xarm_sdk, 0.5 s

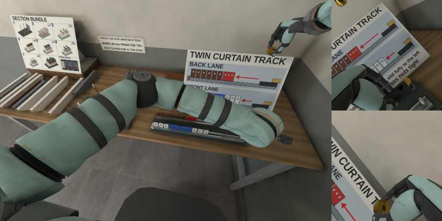R 617 -246 328, 17 2 -98, 98 14 17, 15, tips 13 20 105, 13 58 105, 5 38 53. L 434 -203 121, 9 -17 -98, -100 2 -10, 12, tips 12 -27 104, 17 -51 105, 4 -52 105. Base. Head 12 46. Camera 123 14 551, 61 14 -78, 20 -98 -2
right.set_servo_cartesian([616.8, -245.7, 328.3, 170.0, 0.1, 98.0])
right.set_gripper_position(157)
right.move_thumb(13.1, 20.3, 104.6)
right.move_index(13.3, 57.7, 105.3)
right.move_middle(4.9, 37.9, 53.3)
left.set_servo_cartesian([434.3, -202.8, 121.1, -174.4, -9.6, -91.9])
left.set_gripper_position(122)
left.move_thumb(12.2, -27.4, 104.2)
left.move_index(17.4, -51.2, 104.9)
left.move_middle(4.0, -51.8, 105.1)
base.move(0.0, 0.0, 0.0)
head.move(11.5, 45.9)

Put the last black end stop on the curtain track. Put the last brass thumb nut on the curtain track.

right.set_servo_cartesian([616.7, -245.7, 328.6, 170.0, 0.1, 98.0])
right.set_gripper_position(5)
right.move_thumb(14.0, 33.8, 101.6)
right.move_index(14.7, 45.0, 101.4)
right.move_middle(4.9, 37.9, 53.2)
left.set_servo_cartesian([435.4, -217.8, 79.7, -174.2, -9.9, -92.0])
left.set_gripper_position(0)
left.move_thumb(14.2, -37.4, 101.2)
left.move_index(17.7, -45.5, 103.3)
left.move_middle(3.4, -48.5, 104.1)
head.move(11.7, 45.8)
